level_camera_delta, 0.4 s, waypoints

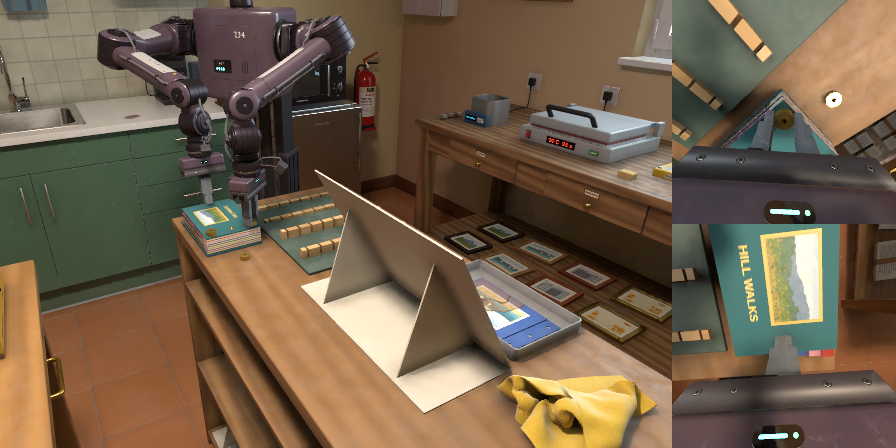R -351 534 1272, 9 99 -14, -86 0 -51, 0. L -214 535 1144, 0 100 0, -28 0 -96, 24. Base. Camera 603, 0 43 90, 100 0 0

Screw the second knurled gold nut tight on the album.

R500500500 L499500500500535500515 B500500500
